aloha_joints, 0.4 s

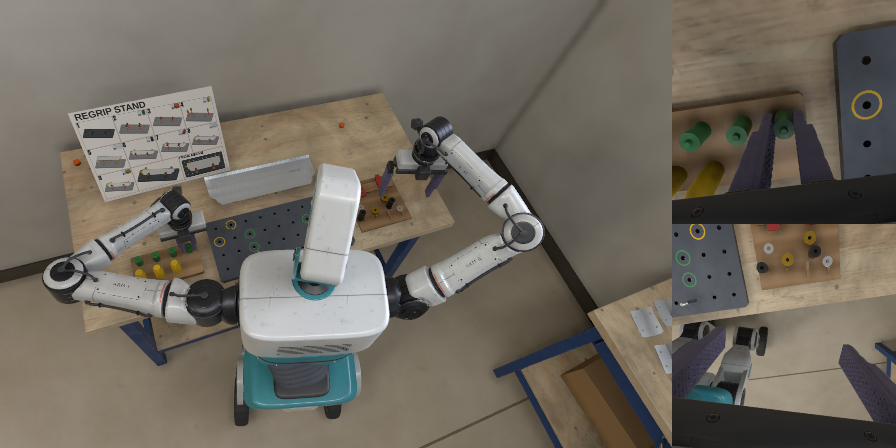R joints -16 132 40 104 -46 94 -143, 371 -292 295, 0 0 -100, 0 -100 0, 128. L joints 91 82 -97 129 86 -85 64, 332 339 23, 0 0 -100, 28 -96 0, 21. Torso joints 355. Base. Camera -295 123 1328, 47 -17 -87, -8 -99 15
[1.586, 1.427, -1.701, 2.251, 1.496, -1.479, 1.114, 0.16, -0.283, 2.310, 0.703, 1.824, -0.811, 1.646, -2.488, 1.00, 0.355, 0.000, 0.000, 0.000]

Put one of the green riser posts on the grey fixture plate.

[1.625, 1.430, -1.659, 2.256, 1.552, -1.539, 1.112, 0.00, -0.282, 2.309, 0.702, 1.824, -0.811, 1.647, -2.488, 1.00, 0.355, 0.000, 0.000, 0.000]
